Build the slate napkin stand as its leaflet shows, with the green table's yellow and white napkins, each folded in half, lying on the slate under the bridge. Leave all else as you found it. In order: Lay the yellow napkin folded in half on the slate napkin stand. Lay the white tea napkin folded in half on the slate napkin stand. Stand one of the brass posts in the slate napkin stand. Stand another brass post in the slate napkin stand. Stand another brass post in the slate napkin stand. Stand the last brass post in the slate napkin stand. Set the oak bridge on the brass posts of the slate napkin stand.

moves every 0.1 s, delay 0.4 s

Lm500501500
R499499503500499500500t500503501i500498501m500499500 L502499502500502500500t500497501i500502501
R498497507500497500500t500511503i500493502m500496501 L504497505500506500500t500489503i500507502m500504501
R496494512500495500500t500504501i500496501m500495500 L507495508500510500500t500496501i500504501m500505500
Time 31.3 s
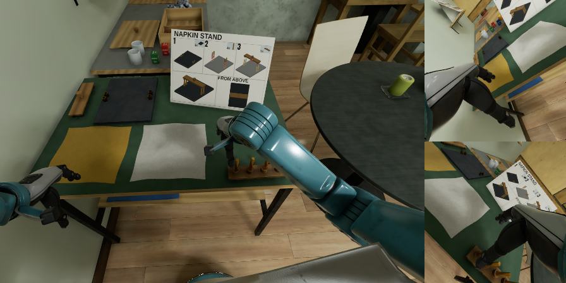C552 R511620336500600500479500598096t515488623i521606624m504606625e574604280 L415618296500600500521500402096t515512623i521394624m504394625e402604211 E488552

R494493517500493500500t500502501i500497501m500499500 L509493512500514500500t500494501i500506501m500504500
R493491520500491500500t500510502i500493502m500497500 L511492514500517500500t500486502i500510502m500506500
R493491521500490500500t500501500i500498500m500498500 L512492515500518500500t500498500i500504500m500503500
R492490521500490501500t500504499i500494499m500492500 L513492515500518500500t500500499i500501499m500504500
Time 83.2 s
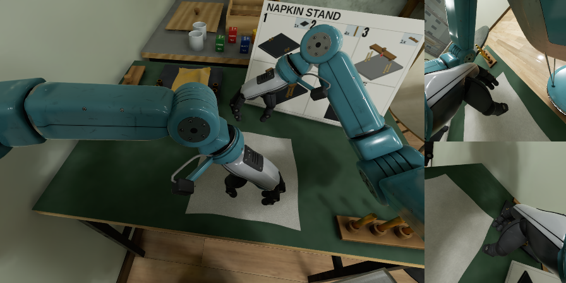C552 R527599344500600501401500513049t515515625i521579626m504579625e585586293 L520600289500600500401500516049t515485624i521421625m504421625e426545287 E488552

hold
hold
hold
R499499500 L500500501
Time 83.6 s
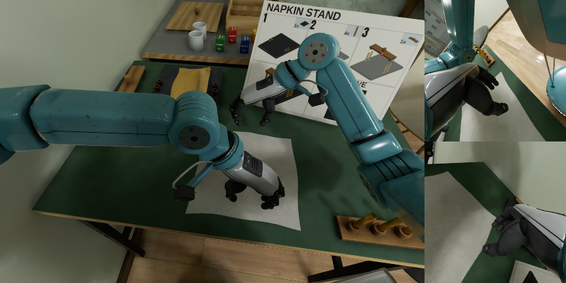C552 R528602344500600500401500513049t515515625i521579626m504579625e586587292 L520602289500600500401500516049t515485624i521421625m504421625e426546287 E488552

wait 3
R500510501 L499510500
R500520501 L498520500
R500527500 L498526501501500499500
R500526500 L499527501
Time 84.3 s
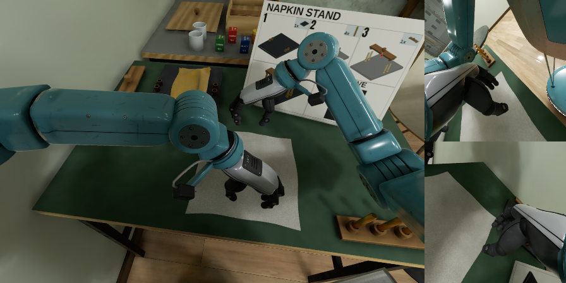C552 R527602344500600500401500513049t515515625i521579626m504579625e586587292 L520602289500600500401500516049t515485624i521421625m504421625e426546287 E488552

R500521500 L499522500
R500516500 L499516500
R500511500 L500511500
R500509500 L500508500
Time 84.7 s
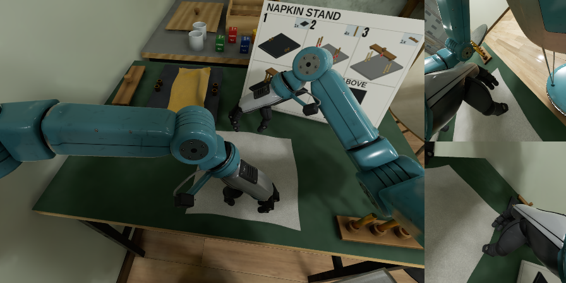C552 R527610344500600500401500513049t515515625i521579626m504579625e586589290 L519610289501600500401501516049t515485624i521421625m504421625e426550287 E488552

L500504500
R500505500
Lt501499500
hold
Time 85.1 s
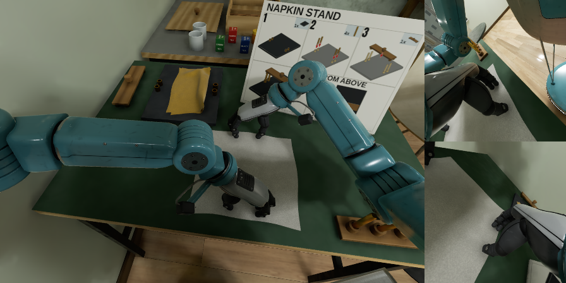C552 R527616345500600500401500513049t515515625i521579626m504579625e586592288 L519617289501600500401501516050t515486624i521421625m504421625e426555286 E488552

hold
Rt500506500i500495500m500495500 Lt500494500i500505500m500505500
hold
Rt500512500i500489500m500490500 Lt500489500i500510500m500510500
Rt500501500i500487500m500488500 Lt500499500i500512500m500512500
Rt500502499i500497499m500499500 L499505500t500499500i500504500m500504500
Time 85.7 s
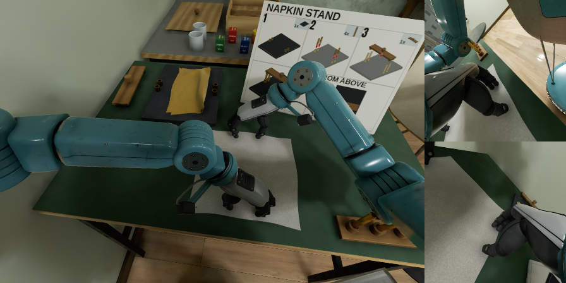C552 R527616345500600501401500513049t515515625i521579626m504578625e586592288 L519617289501600501401501516050t515486624i521422625m504422625e426555286 E488552

Rt501511498i500491498m500498499 Lt501493499i500507498m500501499
Rt501519497i500488497m500498499 Lt501484497i500511497m500501498
Rt502522496i499486497m500495498 Lt502481497i500514497m500504499
L500504500m500504499
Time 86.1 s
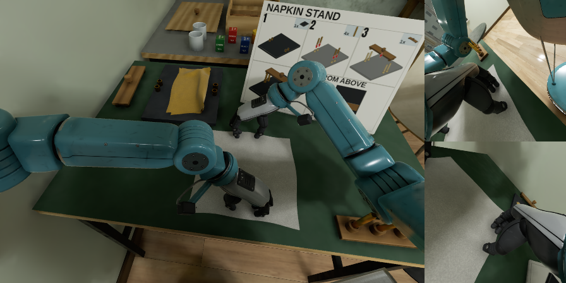C552 R527616345499600501401499513039t515517625i521574627m504567625e586592288 L520616289502600501401502516037t515482624i521426626m504433625e426555286 E488552

R499504500499500501500t502516496i500495499m500496499 Lt502485497i500505499m500503500
R499502500i500496500 Lt501488497i500504499m500504499
R499500500i500497500m500497500 L501501499t501490498i500504500m500504500
R500499500t500504499i500497499m500496500 L500499499
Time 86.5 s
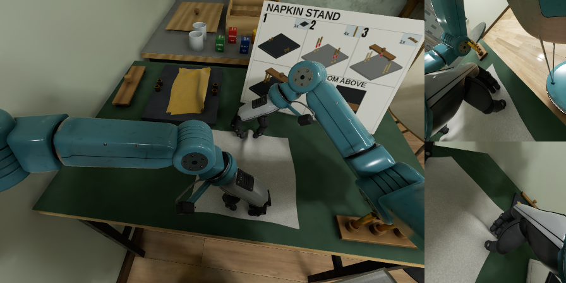C552 R528617345500600501401500513020t515528623i521562623m504565624e586592288 L519617290500600501401500516023t515474623i521437623m504435624e426555286 E488552

Rt500503500i500497499 Lt500495499i500504500m500504500
Rt500503500i500497500m500496500 L500500500t500496499i499504499m500504499
Rt500503500i500497500 Lt500496499i499504499m500504499
Rt500504499i500495499m500497500 Lt500496499i500504499m500503500
